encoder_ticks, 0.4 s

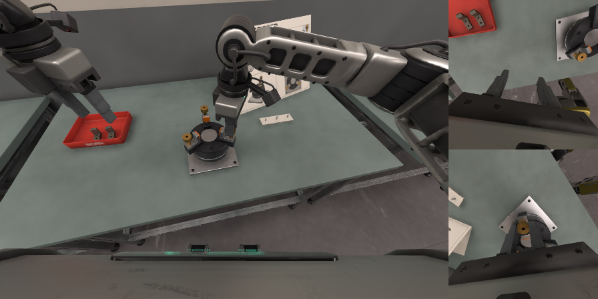R joints 84 19 -82 100 -95 97 10, 403 -21 997, 0 0 -100, -94 33 0, 24. L joints 90 67 -69 120 -79 108 -139, 359 277 1090, 0 0 -100, -24 -97 0, 60. Torso joints 446. Base. Head 0 55. Camera 112 0 1308, 57 0 -82, 0 -100 0
3003,2262,1116,3188,970,3153,2162,24,3069,2809,1261,3411,1144,3274,462,60,446,0,0,2048,2048,2675

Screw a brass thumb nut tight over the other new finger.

3000,2261,1119,3193,962,3156,2324,18,3069,2809,1261,3411,1144,3274,462,60,446,0,0,2048,2048,2674
